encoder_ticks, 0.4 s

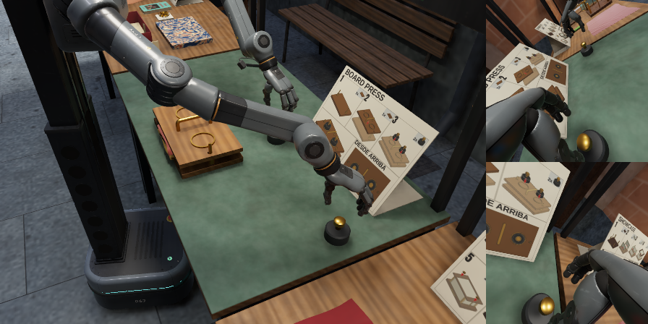R joints 44 47 -47 40 61 -34 17, 698 -517 140, 0 0 -100, 97 -25 0, 64, tips 16 7 124, 27 87 125, 6 87 125, -16 87 121. L joints 88 24 -130 74 15 -3 103, 597 -54 139, -1 0 -100, -65 76 1, 61, tips 16 -8 123, 27 -86 125, 6 -86 125, -16 -86 121. Torso joints 852. Base. Camera 367 -1217 899, 7 76 -65, 99 -10 -1
2544,2584,1510,2505,2739,1665,2238,64,16,7,124,27,87,125,6,87,125,-16,87,121,3047,2320,568,2887,2215,2016,3222,61,16,-8,123,27,-86,125,6,-86,125,-16,-86,121,852,0,0,2048

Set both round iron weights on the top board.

2545,2580,1509,2498,2740,1668,2235,64,17,8,123,27,86,125,6,86,125,-16,86,121,3039,2315,570,2870,2216,2020,3216,61,16,-8,123,27,-85,125,6,-85,125,-16,-86,121,852,0,0,2048
